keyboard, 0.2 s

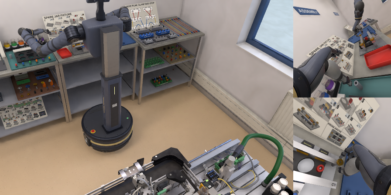R -476 1159 2210, 0 100 0, -41 0 91, 17, tips 9 25 125, 21 68 126, 6 45 69, -10 42 62, -22 41 56. L -853 1104 2038, 33 86 38, -56 50 -66, 96, tips 15 12 123, 21 -106 124, 4 -106 125, -13 -107 122, -28 -104 102. Base. Camera 1247, 5 65 76, 100 -8 0

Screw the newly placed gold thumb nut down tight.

R> x11 thumb -5 6 0 index 4 -5 0
